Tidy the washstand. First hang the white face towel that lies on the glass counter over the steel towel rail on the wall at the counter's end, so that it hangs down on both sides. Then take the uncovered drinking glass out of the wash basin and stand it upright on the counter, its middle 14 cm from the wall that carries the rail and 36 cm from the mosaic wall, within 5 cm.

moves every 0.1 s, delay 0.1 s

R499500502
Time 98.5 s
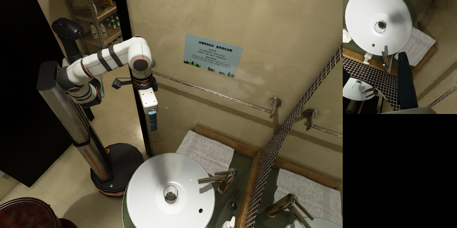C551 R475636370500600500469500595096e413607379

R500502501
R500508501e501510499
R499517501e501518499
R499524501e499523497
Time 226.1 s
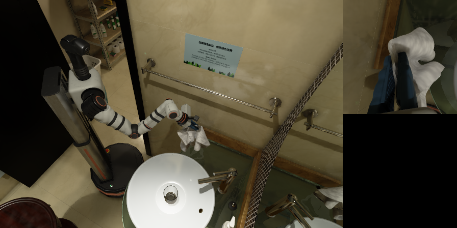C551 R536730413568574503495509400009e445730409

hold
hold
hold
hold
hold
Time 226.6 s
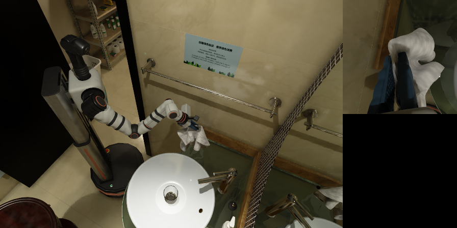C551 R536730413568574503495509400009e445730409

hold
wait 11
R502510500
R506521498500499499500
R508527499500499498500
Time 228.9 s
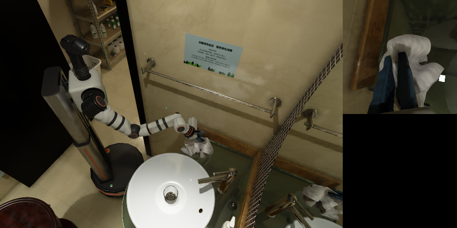C551 R549758408569573500492507401009e445730410

R514518494499502499500
R514517494499501499500
R515517492498501499500
R514515492498502499500
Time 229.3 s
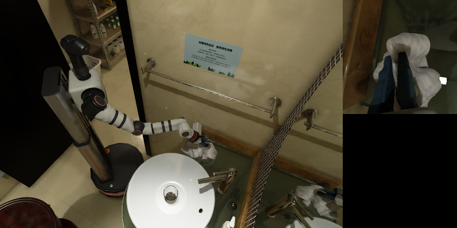C551 R556767405569572497489506401009e451723412

R510513494
R505507497
hold
hold
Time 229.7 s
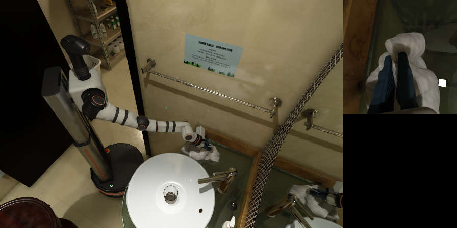C551 R560771403570572496488506401009e456717414

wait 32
R498499501500500500521
hold
hold
hold
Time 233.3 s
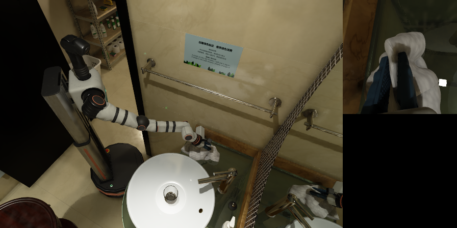C551 R560771403569572496488506401030e456717414

R499499500499500500506
R494493499
R487485499500501500508
R480480499
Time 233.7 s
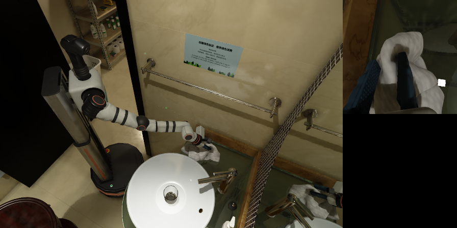C551 R558769403569572495488505401041e452722412

R478477499500500500508
R477477500500501500500
R476478502499503501515
R470481507499506503500
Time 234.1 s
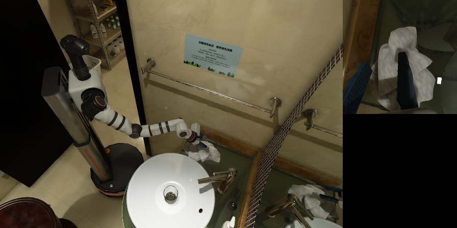C551 R549759403569572495487506401057e443731407

R462486512499509505516
R456490516499512505500
R455492519498513506508
R462494517498512506500
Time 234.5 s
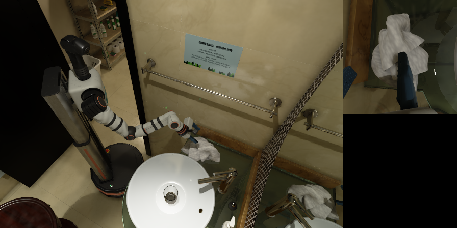C551 R532754408564576485473503404087e434737414

R472497514499510505500
R483499509499506503500
hold
R498500501500501501500
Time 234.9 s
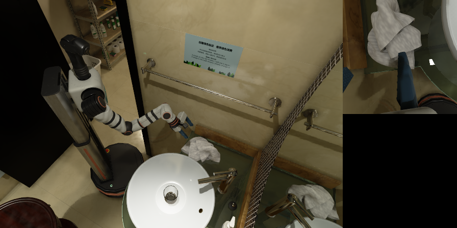C551 R522752413557578476462500407090e431739421

hold
R499500501500500500503
R499505502501502501503
R500514503503504504496
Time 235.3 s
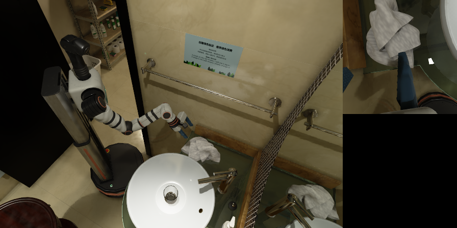C551 R522753413556579476461500408090e431738421

R501522503504506507500
R501527504505508509500
R500528505506509509500
R500527505507508509495
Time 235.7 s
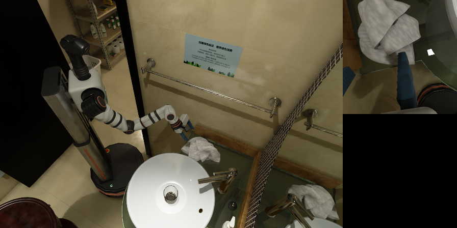C551 R523763414544586476452501413086e436736422

R500527504507508509500
R500527504506509509500
R500526505506508508500
R500525506506507508497
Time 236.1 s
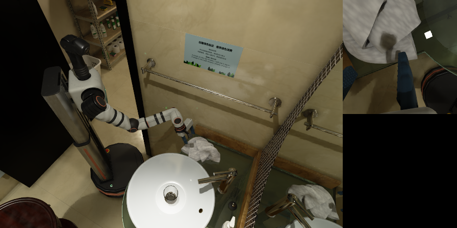C551 R523776416528594480440501420081e442731422

R500522505505506506507
R500519503503504504500
R501516501502502502500
R501515500
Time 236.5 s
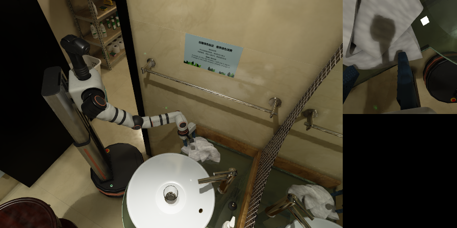C551 R524786417518597483434499425078e447726423

R501514500
R502512499
R501508499
R500503500
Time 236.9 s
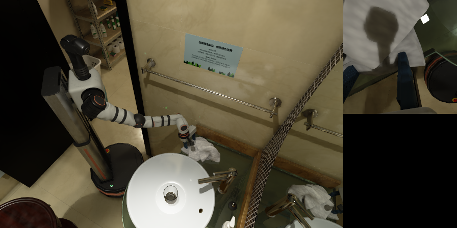C551 R525792417518597484433500425077e450724424

hold
hold
R499502500500500500491
R499502501
hold
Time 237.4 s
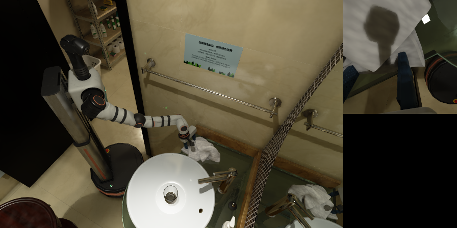C551 R525792417518597484433500425073e450724424

hold
R499502501500500500490
hold
hold
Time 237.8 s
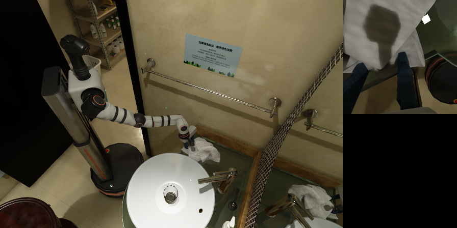C551 R525792417519597484433501425059e450724424

R499503501
R499503501500500500490
R499502501499500500500
R499503501498500499490
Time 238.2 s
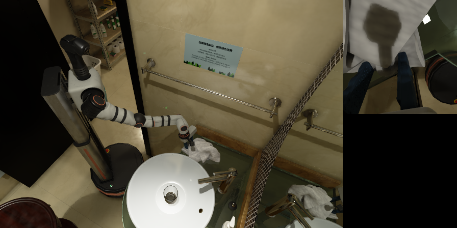C551 R525792417519597484433500426049e450723424

R499503502498500498500
R499503502498500498490
R499503501
R499503501498500499490
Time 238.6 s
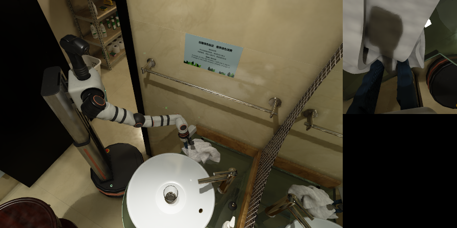C551 R526792417522596481433501426029e449724425

hold
hold
hold
R498503501500500500489
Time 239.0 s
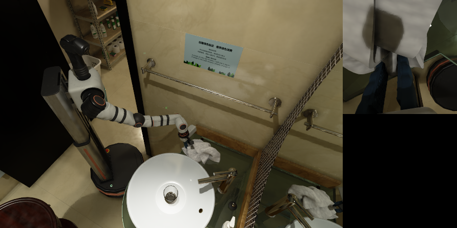C551 R526792418523595480433500426020e448725425

R499503501
hold
hold
hold
R499503501500500501505
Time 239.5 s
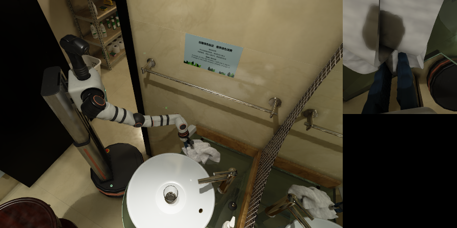C551 R526792418523595480433501426014e448725425

hold
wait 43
R499504501500500500490
hold
R499503501
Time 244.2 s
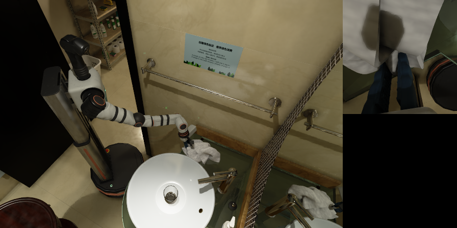C551 R526792418523595480433500426013e449724425

R499503501500500501488
hold
hold
hold
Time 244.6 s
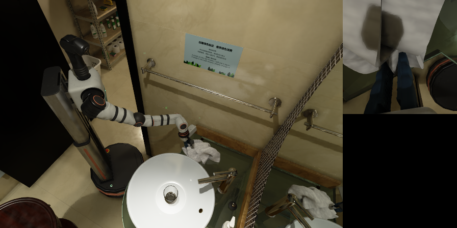C551 R526792418522595479433500426012e449724425

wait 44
R499503501
hold
hold
hold
R499503501
hold
hold
hold
hold
hold
hold
hold
hold
hold
hold
hold
hold
hold
hold
hold
hold
hold
hold
hold
hold
hold
hold
hold
hold
hold
hold
hold
hold
hold
hold
hold
hold
hold
hold
hold
hold
hold
hold
hold
hold
hold
R501492501502499499500
R503481501504498498500
R504475498505498499500
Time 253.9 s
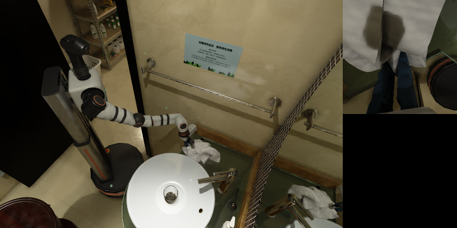C551 R527788418524596483434503425009e447726424

R503471496505498499500
R503470497504498498500
R503472498504498498500
R504473498505497498500
